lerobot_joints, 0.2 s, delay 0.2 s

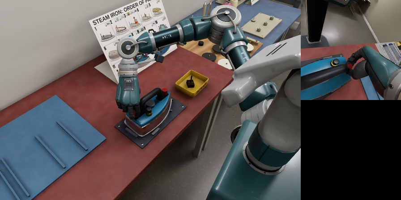R joints 116 45 -115 99 -36 74 96, 443 -88 103, 0 0 -100, -58 81 0, 9, tips 15 31 124, 24 53 125, 6 57 125, -10 42 56, -22 41 52. Torso joints 560. Base. Camera 113 308 707, 38 -57 -72, -83 -56 0
{"j1.pos": 115.6, "j2.pos": 44.5, "j3.pos": -115.0, "j4.pos": 99.5, "j5.pos": -36.1, "j6.pos": 74.3, "j7.pos": 95.9, "grip.pos": 9, "thumb_x.pos": 15.1, "thumb_y.pos": 31.1, "thumb_z.pos": 124.1, "index_x.pos": 24.0, "index_y.pos": 52.8, "index_z.pos": 125.3, "middle_x.pos": 6.4, "middle_y.pos": 57.2, "middle_z.pos": 125.0, "ring_x.pos": -9.8, "ring_y.pos": 42.1, "ring_z.pos": 56.5, "little_x.pos": -21.7, "little_y.pos": 41.5, "little_z.pos": 51.5, "t1.pos": 560.4, "forward.pos": 0.0, "left.pos": 0.0, "turn_left.pos": 0.0}

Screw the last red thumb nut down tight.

{"j1.pos": 115.6, "j2.pos": 44.7, "j3.pos": -115.0, "j4.pos": 99.7, "j5.pos": -36.2, "j6.pos": 73.9, "j7.pos": 96.1, "grip.pos": 13, "thumb_x.pos": 14.8, "thumb_y.pos": 28.6, "thumb_z.pos": 124.1, "index_x.pos": 24.2, "index_y.pos": 55.4, "index_z.pos": 125.4, "middle_x.pos": 6.4, "middle_y.pos": 59.5, "middle_z.pos": 124.9, "ring_x.pos": -9.5, "ring_y.pos": 42.8, "ring_z.pos": 56.0, "little_x.pos": -21.4, "little_y.pos": 41.8, "little_z.pos": 51.2, "t1.pos": 560.4, "forward.pos": 0.0, "left.pos": 0.0, "turn_left.pos": 0.0}
